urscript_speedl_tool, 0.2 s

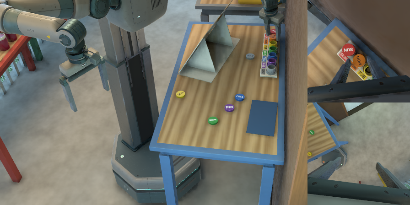R -322 897 1040, 0 100 0, -74 0 -68, 128. L 519 1302 1892, 19 97 15, 62 1 -79, 58. Base. Camera 1356, -8 67 74, 99 11 0

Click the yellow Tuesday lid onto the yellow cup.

speedl(in_tool([0.000, 0.000, 0.000, 0.00, 0.00, 0.00]), a=5) # right
rq_move(0) # right
speedl(in_tool([-0.030, 0.009, -0.079, -0.04, -0.07, 0.13]), a=5) # left
rq_move(139) # left
set_base([0.000, 0.000, 0.00])
